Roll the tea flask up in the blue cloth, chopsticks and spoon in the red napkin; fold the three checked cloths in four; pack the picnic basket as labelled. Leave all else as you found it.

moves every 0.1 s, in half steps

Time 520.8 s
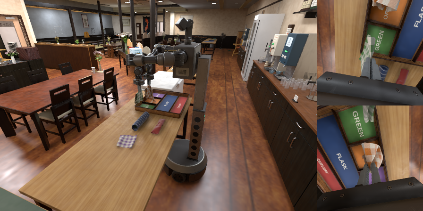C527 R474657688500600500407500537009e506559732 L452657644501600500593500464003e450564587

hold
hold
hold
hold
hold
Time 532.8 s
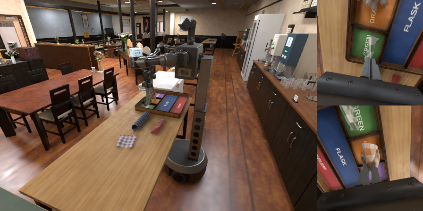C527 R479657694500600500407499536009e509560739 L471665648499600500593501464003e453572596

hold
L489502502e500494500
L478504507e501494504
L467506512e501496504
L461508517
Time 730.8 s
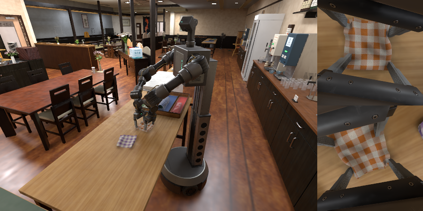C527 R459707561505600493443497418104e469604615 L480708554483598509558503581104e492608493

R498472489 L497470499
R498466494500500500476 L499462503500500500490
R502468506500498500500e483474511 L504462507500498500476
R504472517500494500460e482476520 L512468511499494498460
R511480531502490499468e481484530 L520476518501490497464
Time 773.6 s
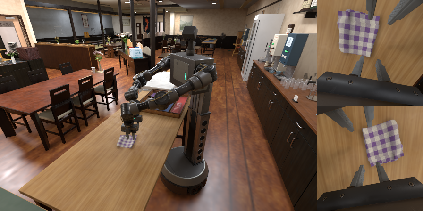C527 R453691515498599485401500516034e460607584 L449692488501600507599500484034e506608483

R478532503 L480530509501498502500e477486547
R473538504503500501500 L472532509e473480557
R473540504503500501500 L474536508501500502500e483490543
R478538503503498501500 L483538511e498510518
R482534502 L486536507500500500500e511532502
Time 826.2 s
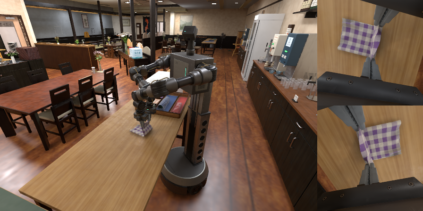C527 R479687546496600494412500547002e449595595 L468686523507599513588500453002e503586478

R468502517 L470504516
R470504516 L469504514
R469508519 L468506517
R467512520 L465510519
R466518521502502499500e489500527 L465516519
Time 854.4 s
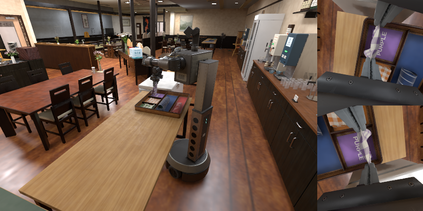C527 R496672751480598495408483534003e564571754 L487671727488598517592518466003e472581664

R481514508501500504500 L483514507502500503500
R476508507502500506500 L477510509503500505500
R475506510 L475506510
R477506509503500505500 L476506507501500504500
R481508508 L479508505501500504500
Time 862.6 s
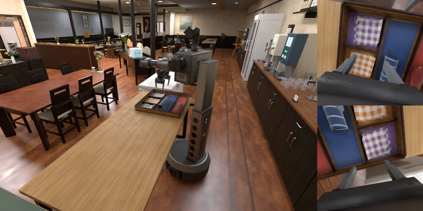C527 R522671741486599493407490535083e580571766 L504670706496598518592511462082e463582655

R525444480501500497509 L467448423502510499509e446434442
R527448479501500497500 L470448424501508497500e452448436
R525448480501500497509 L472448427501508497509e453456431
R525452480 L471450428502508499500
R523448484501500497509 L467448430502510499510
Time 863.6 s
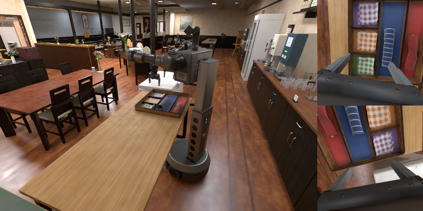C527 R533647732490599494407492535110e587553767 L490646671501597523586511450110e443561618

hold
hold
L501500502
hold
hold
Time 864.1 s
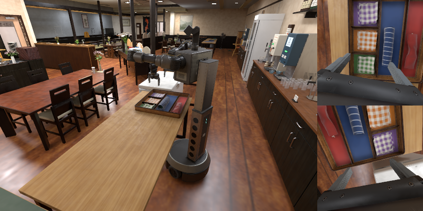C527 R534646732490599494407493535110e587552767 L489645670502597523585510449110e443560617

hold
hold
hold
hold
hold
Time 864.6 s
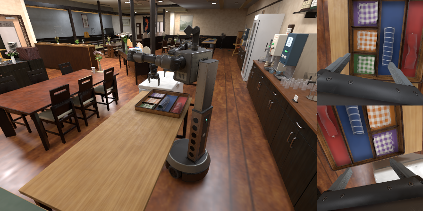C527 R534646732490599494407493535110e587552767 L489645670502597523585510449110e443560617

hold
hold
hold
hold
hold
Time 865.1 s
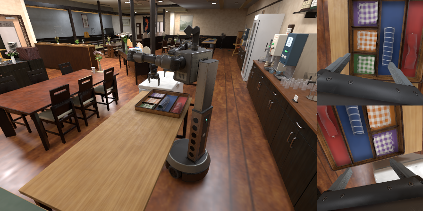C527 R534645732490599494407493535110e587552767 L489645670502597523585510449110e443560617

done
